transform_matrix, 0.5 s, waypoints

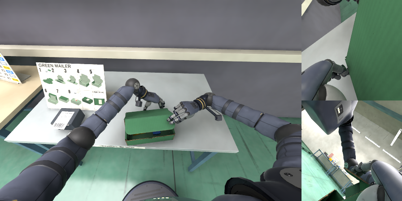R 398 -181 144, -13 78 -62, -33 56 77, 96, tips 15 -12 123, 23 106 124, 6 107 125, -10 40 66, -22 39 59. L 549 -105 64, 0 0 -100, 1 100 0, 96, tips 15 12 123, 21 -102 125, 4 -106 125, -12 -107 122, -28 -104 102. Base. Head -10 48. Camera 128 -14 626, 66 -12 -74, -17 -98 0
right matrix: -0.937 -0.325 -0.129 0.398 -0.300 0.556 0.775 -0.181 -0.181 0.765 -0.618 0.144; gripper: 0.096; thumb: 0.015 -0.012 0.123; index: 0.023 0.106 0.124; middle: 0.006 0.107 0.125; ring: -0.010 0.040 0.066; little: -0.022 0.039 0.059
left matrix: -1.000 0.010 0.000 0.549 0.010 1.000 0.000 -0.105 0.000 0.000 -1.000 0.064; gripper: 0.096; thumb: 0.015 0.012 0.123; index: 0.021 -0.102 0.125; middle: 0.004 -0.106 0.125; ring: -0.012 -0.107 0.122; little: -0.028 -0.104 0.102
base: 0.000 0.000 0.000
head: -0.174 0.839

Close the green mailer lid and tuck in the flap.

right matrix: -0.890 -0.456 -0.016 0.402 -0.301 0.561 0.771 -0.181 -0.343 0.691 -0.636 0.140; index: 0.023 0.107 0.124; middle: 0.006 0.105 0.126
left matrix: -1.000 0.011 0.000 0.549 0.011 1.000 -0.001 -0.105 0.000 -0.001 -1.000 0.064; index: 0.022 -0.110 0.123; little: -0.028 -0.104 0.103
base: 0.000 0.000 -0.001
head: -0.173 0.838
